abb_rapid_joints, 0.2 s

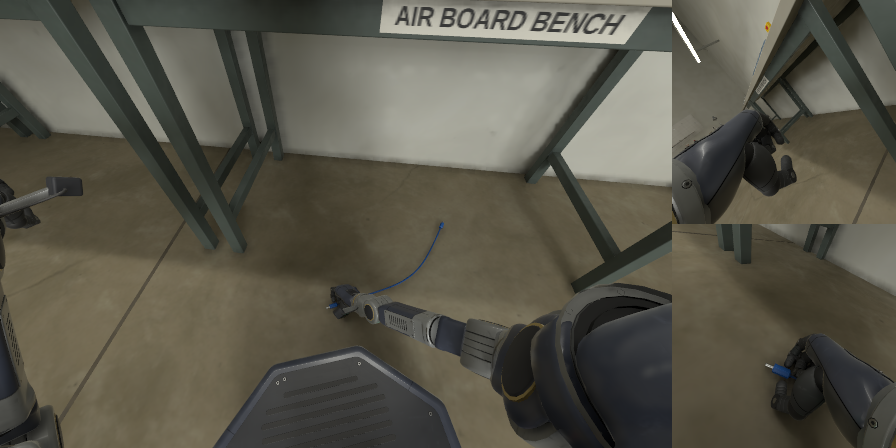R joints 43 24 -101 43 63 -2 3, 435 -82 -1, -5 36 -93, 99 13 0, 12, tips 17 28 106, 18 67 108, 6 43 75, -10 40 67, -21 39 60. L joints 63 46 -45 126 4 -90 31, 480 414 595, 47 32 -82, -67 -47 -57, 9, tips 18 -30 106, 18 -64 108, 7 -43 75, -10 -40 66, -22 -39 60. Torso joints 48. Base. Head -12 52. Camera 105 -15 902, 60 -13 -79, -21 -98 0
T_ROB_R: MoveAbsJ [43.4,23.7,-101.4,42.6,63.4,-1.8,3.3], vmax, fine, tool0;
T_ROB_R: g_MoveTo 12.1;
T_ROB_R: Set_thumb [17.4,27.9,106.5];
T_ROB_R: Set_index [17.7,66.6,107.6];
T_ROB_R: Set_middle [6.3,43.4,74.6];
T_ROB_R: Set_ring [-10.0,40.0,66.6];
T_ROB_R: Set_little [-20.8,39.1,60.0];
T_ROB_L: MoveAbsJ [63.3,45.9,-44.7,125.6,4.1,-90.2,30.9], vmax, fine, tool0;
T_ROB_L: g_MoveTo 9.1;
T_ROB_L: Set_thumb [17.7,-29.8,106.4];
T_ROB_L: Set_index [17.6,-64.4,107.8];
T_ROB_L: Set_middle [6.5,-43.2,74.8];
T_ROB_L: Set_ring [-9.8,-39.9,66.0];
T_ROB_L: Set_little [-21.6,-39.3,59.9];
Set_torso [47.5];
Set_base [0.0,0.0,0.0];
Set_head [-11.9,52.0];

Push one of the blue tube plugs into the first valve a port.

T_ROB_R: MoveAbsJ [40.4,24.9,-103.0,40.8,66.1,0.2,4.9], vmax, fine, tool0;
T_ROB_R: g_MoveTo 11.7;
T_ROB_R: Set_middle [6.2,43.3,74.9];
T_ROB_R: Set_ring [-10.1,40.0,66.6];
T_ROB_R: Set_little [-20.4,39.1,60.0];
T_ROB_L: MoveAbsJ [63.3,45.8,-44.8,125.6,4.0,-90.2,30.9], vmax, fine, tool0;
T_ROB_L: Set_thumb [17.7,-29.7,106.3];
T_ROB_L: Set_index [17.5,-64.5,107.7];
T_ROB_L: Set_ring [-10.1,-40.0,66.5];
T_ROB_L: Set_little [-21.1,-38.5,59.2];
Set_base [0.1,-0.3,0.0];
Set_head [-11.7,52.0];
